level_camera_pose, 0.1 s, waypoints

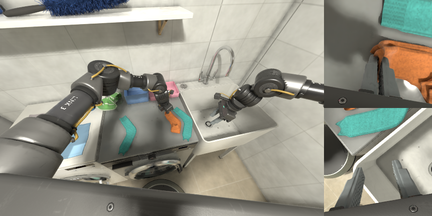R 287 506 346, -33 94 8, 24 0 97, 44. L 38 606 476, 20 97 16, 62 0 -79, 5. Base. Head 5 50. Camera 947, 0 77 64, 100 0 0
R572626337467594508524500597044 L509651369520597516562500421005 B500500500 E500500

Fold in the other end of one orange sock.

L512648365508595532565519426000 E498500
